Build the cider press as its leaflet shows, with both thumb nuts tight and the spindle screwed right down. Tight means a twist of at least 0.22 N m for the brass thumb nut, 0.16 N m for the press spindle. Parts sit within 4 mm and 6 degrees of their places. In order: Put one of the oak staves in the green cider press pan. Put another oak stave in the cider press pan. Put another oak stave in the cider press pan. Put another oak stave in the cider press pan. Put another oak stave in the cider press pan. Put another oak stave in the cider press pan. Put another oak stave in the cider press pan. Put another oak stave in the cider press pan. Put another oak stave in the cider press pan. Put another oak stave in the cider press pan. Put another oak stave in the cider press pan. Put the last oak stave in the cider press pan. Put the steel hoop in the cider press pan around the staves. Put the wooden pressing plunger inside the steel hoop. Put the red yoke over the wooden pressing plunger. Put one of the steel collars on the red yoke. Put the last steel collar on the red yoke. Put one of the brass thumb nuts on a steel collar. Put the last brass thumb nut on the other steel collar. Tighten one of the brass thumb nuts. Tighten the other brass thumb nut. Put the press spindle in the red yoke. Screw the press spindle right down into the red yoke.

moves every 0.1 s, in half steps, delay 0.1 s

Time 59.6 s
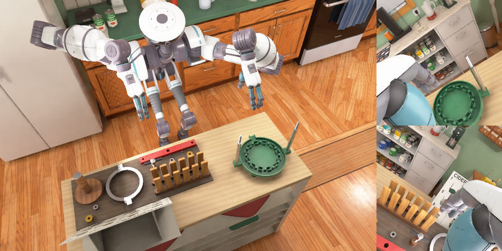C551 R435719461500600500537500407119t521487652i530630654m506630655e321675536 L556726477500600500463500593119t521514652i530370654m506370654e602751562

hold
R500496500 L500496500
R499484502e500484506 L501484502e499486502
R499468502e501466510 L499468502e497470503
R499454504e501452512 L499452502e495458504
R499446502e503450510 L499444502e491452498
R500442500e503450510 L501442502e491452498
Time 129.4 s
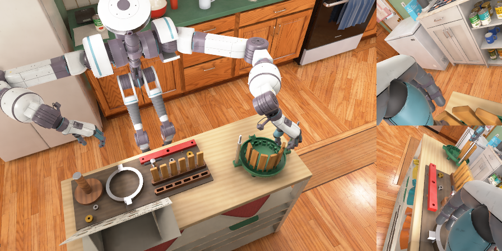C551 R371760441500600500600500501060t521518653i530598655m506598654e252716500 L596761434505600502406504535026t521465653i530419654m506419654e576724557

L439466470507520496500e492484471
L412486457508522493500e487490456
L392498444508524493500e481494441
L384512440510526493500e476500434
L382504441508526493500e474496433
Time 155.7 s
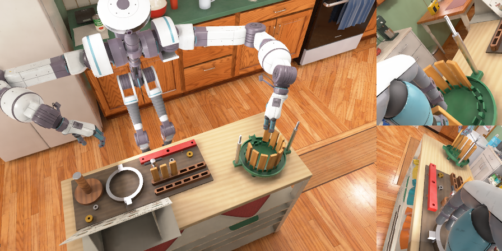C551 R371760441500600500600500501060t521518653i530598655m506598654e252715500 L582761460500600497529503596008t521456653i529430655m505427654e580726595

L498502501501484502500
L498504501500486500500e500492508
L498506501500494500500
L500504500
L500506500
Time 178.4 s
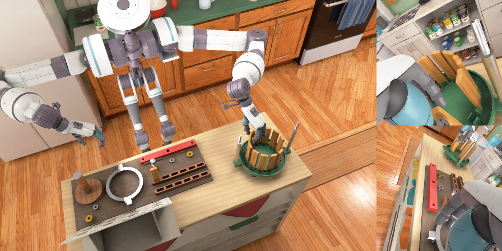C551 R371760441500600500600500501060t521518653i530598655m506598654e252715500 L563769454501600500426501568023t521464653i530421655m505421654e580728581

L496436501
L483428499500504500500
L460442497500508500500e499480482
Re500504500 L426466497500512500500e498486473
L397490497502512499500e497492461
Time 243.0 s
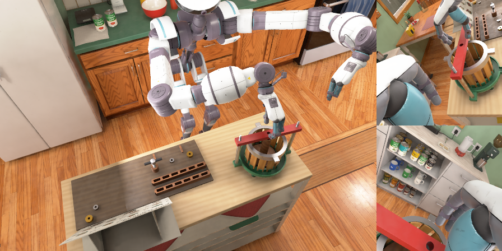C551 R577738440498600499527499404055t521520653i530596654m506596654e459717466 L648722471500600500565500576023t522472653i522412655m509446592e661704593

R407492496502492499500
R418500497502492499500e415508500
R446502499
R475502501
hold
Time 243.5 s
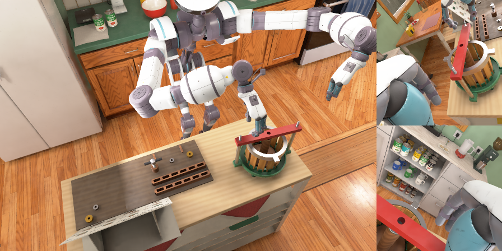C551 R557735440499600499534500406056t521520653i530596654m506596654e439718465 L648722471500600500565500576023t522472653i522412655m509446592e661705593

R502500501501500502500
hold
hold
Rt500496501i499505501m500495498
Rt500486502i497516502m501476485
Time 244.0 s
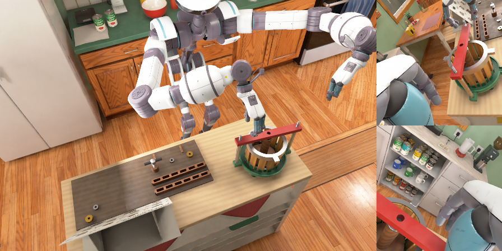C551 R557735440498600500534500406056t521520653i530596654m506596654e439718465 L648722471500600500565500576023t522472653i522412655m509446592e661705593

Rt500476501i494523501m502466466
Rt501474499i493527497m502466449
Rt500480497m503482456
Rt500489497i497510497m502493474
Rm500499490
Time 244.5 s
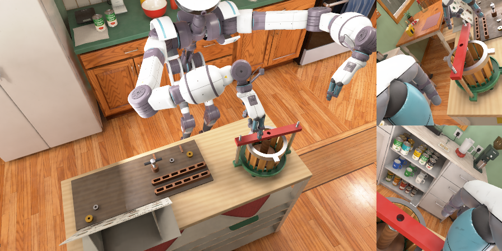C551 R557735441498600500534500406079t522491653i523626654m508555604e439718465 L648722471500600500565500576023t522472653i522412655m509446592e661705593

Rm500500496
Rt500502501i500497501
R494488500500498500500t500509502i500489502m500500499
R483468499500494500500t500512502i500486502
R458468500500492500500t500514501i500486501
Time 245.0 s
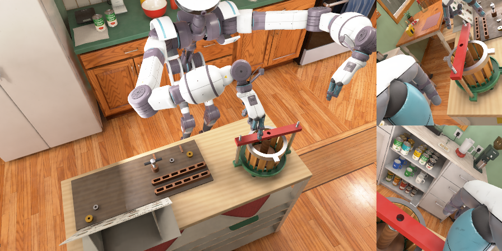C551 R556734441498600500535500406081t521489653i522626654m509555593e438718465 L648722471500600500565500576023t522472653i522412655m509446592e661705593

R432490501500492500500t500510500i500489500
R402520500502492499500t500509500i500490500e398518515
R382536497502490499500t500509499i500489495e372528525
R370542497502488499500t500509498i501489489e356534536
R366546498502488499500t500509493i502490485e355536547
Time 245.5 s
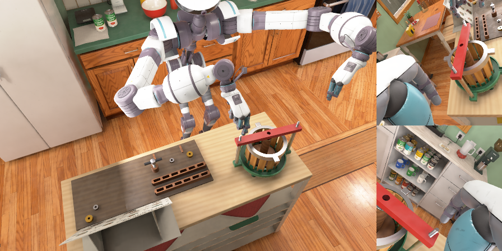C551 R538734440498600499541500409053t522507654i522605654m509555593e419720468 L648722471500600500565501576023t522472653i522412655m509446592e661704593

R366540498502488499500t501509487i502491485e354530558
R368538497502488499500t502510483i502491491e362520568
R370540497502490499500t502507486i501496496
R374540496502490499500t501506492i500497499
R375552499502488499500t500504497i500497500
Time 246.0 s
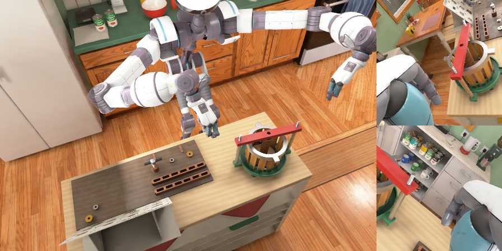C551 R505744440499600499551499414029t524523636i525589635m509555593e384727484 L648721471500600500565501576023t522472653i522412655m509446592e661704594

R378556503500488500500t500503499
R383570505502488499500
R388582504502488499500t500502500i500499500
R404600499502486499500t500501500
R424616497502486499500t500503500i500497499m500500498
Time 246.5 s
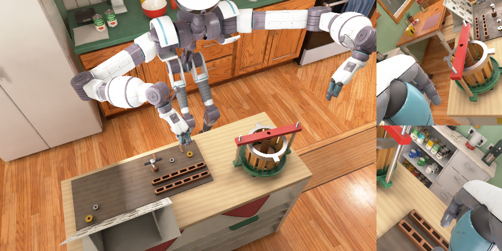C551 R475760441499600499559500420023t524527633i525586635m509555593e356728508 L648722471500600500565500576023t522472653i522412655m509446592e661704593

R446626499502488499500t500501500i500500499m500499500
R459628502500488500500i500499500
R476612503500490500500t500501500i500502500m500500501
R488590501500492500500
R499558498i500501500
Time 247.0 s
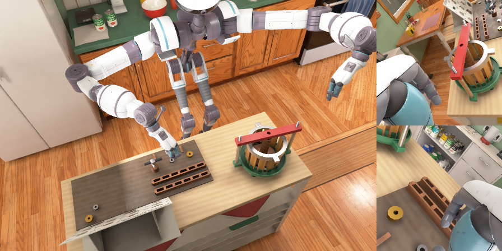C551 R461790441499600500568501427020t524529633i525585635m509554593e346729521 L648722471500600500565500576023t522472653i522412655m509446592e661704593

Rt500501500
R502506499
hold
hold
R498520501e499494498
